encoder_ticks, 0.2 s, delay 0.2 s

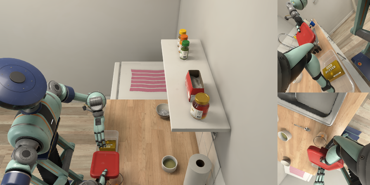R joints 62 87 -58 129 -63 59 -41, 413 -221 207, 23 96 -18, -4 -18 -98, 0, tips 15 37 124, 21 51 125, 5 52 124, -13 50 122. L joints 36 31 -34 141 66 -95 -15, 353 65 118, 20 0 -98, -3 100 0, 96, tips 15 28 114, 21 -120 114, 4 -121 116, -12 -122 112. Torso joints 455. Camera 578 -843 1308, 0 74 -68, 100 0 0
2748,3041,1390,3519,1334,2718,1576,0,15,37,124,21,51,125,5,52,124,-13,50,122,2456,2405,1657,3657,2804,965,1879,96,15,28,114,21,-120,114,4,-121,116,-12,-122,112,455

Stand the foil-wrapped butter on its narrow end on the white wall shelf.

2749,3041,1390,3519,1335,2719,1577,0,14,50,120,21,43,122,4,50,123,-12,47,121,2404,2417,1648,3627,2769,1006,1811,96,15,16,121,21,-112,120,4,-111,123,-12,-111,120,454
